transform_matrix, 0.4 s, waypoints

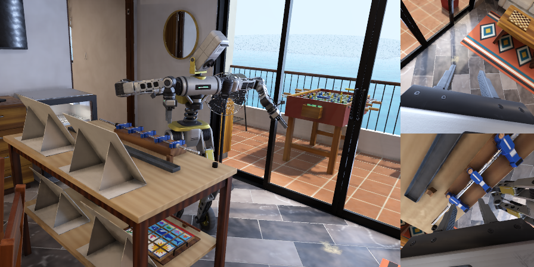R 300 -331 189, 0 0 -100, -97 25 0, 50. L 389 493 103, 50 49 -71, 70 -71 0, 52. Base. Camera 1796 -1040 610, -82 50 -29, 51 86 5
right matrix: -0.255 -0.967 -0.004 0.300 -0.967 0.255 0.002 -0.331 -0.001 0.004 -1.000 0.189; gripper: 0.050
left matrix: 0.504 0.703 0.501 0.389 0.500 -0.711 0.495 0.493 0.704 0.001 -0.710 0.103; gripper: 0.052
base: 0.000 0.000 0.000

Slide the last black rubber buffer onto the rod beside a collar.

right matrix: -0.254 -0.967 -0.004 0.299 -0.967 0.254 0.001 -0.330 0.000 0.005 -1.000 0.189
left matrix: 0.504 0.703 0.502 0.389 0.500 -0.711 0.495 0.493 0.705 0.001 -0.710 0.103
base: 0.000 0.000 -0.228
